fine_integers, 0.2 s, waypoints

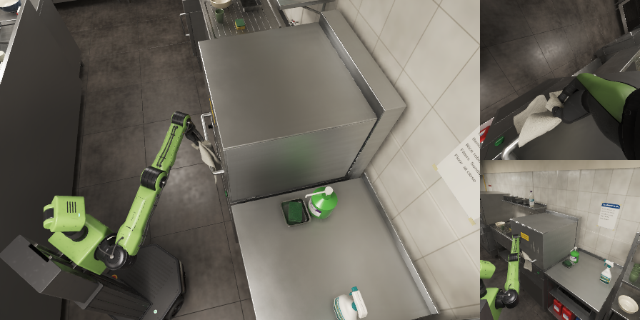R 698 -92 184, 5 -56 -83, 44 76 -48, 0, tips 22 45 122, 22 61 127, 4 51 124, -13 50 122. Camera 99 -766 1403, 44 30 -85, 53 -84 -3
69849,-9221,18414,6255,27718,-8292,0,2204,4504,12184,2190,6090,12670,413,5079,12359,-1287,5002,12187

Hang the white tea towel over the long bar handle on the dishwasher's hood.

67948,-7437,15258,6096,28617,-9017,0,1678,5141,11927,2037,4690,12193,418,5117,12381,-1287,4997,12188
